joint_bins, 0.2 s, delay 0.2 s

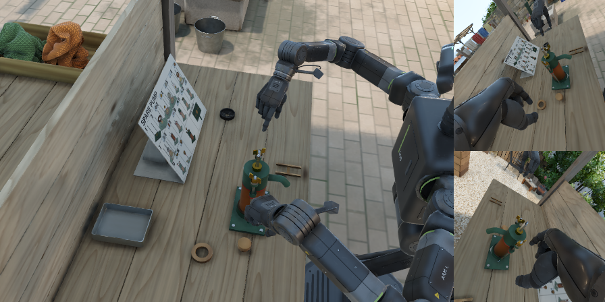R joints 85 52 -66 103 103 -67 -18, 470 -139 1067, 3 11 -99, 38 92 11, 50, tips 15 4 125, 15 94 126, 6 44 74, -10 40 66, -22 39 60. L joints 88 71 -63 100 112 -76 -28, 449 300 1105, 4 -7 -100, -53 85 -9, 9, tips 16 -29 125, 15 -63 125, 6 -44 74, -10 -40 66, -21 -39 59. Torso joints 293. Base. Camera 492 947 2000, 7 -70 -71, -99 -16 6

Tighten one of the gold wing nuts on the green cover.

127 110 126 113 130 130 121 71 128 132 128 128 123 128 128 128 128 128 128 128 128 128 128 127 128 128 128 128 129 128 24 128 128 128 128 128 128 128 128 128 128 128 128 128 128 128 129 128 128 128
